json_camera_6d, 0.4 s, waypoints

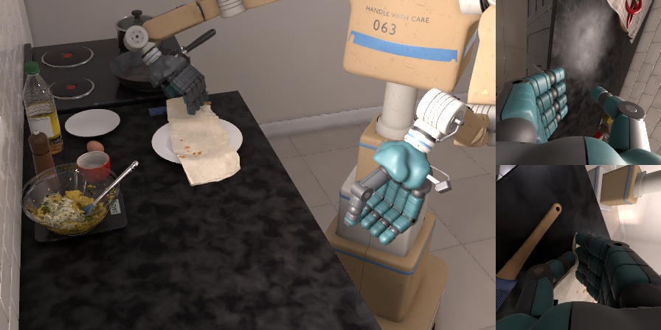R -171 -200 1914, 66 72 20, 63 -39 -67, 0, tips 0 -16 181, 43 5 184, 14 5 184, -14 5 184, -43 5 184. L 245 112 1247, -53 83 18, -67 -27 -69, 50, tips 0 40 181, 43 -36 184, 14 -36 184, -14 -36 184, -43 -36 184. Camera 981, 0 -82 -57
{"right": {"position": [-0.171, -0.200, 1.914], "rotation": [0.407, -0.571, 0.713, 0.628, -0.393, -0.672], "gripper": 0.000, "thumb": [0.000, -0.016, 0.181], "index": [0.043, 0.005, 0.184], "middle": [0.014, 0.005, 0.184], "ring": [-0.014, 0.005, 0.184], "little": [-0.043, 0.005, 0.184]}, "left": {"position": [0.245, 0.112, 1.247], "rotation": [0.523, 0.491, -0.697, -0.666, -0.275, -0.693], "gripper": 0.050, "thumb": [0.000, 0.040, 0.181], "index": [0.043, -0.036, 0.184], "middle": [0.014, -0.036, 0.184], "ring": [-0.014, -0.036, 0.184], "little": [-0.043, -0.036, 0.184]}}

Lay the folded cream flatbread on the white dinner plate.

{"right": {"position": [-0.173, -0.198, 1.916], "rotation": [0.413, -0.565, 0.714, 0.628, -0.391, -0.673], "gripper": 0.000, "thumb": [0.000, -0.003, 0.175], "index": [0.043, 0.000, 0.182], "middle": [0.014, 0.000, 0.182], "ring": [-0.014, 0.000, 0.182], "little": [-0.043, 0.000, 0.182]}, "left": {"position": [0.245, 0.111, 1.247], "rotation": [0.523, 0.491, -0.697, -0.666, -0.275, -0.693], "gripper": 0.051, "thumb": [0.000, 0.041, 0.181], "index": [0.043, -0.036, 0.184], "middle": [0.014, -0.037, 0.184], "ring": [-0.014, -0.036, 0.184], "little": [-0.043, -0.036, 0.184]}}
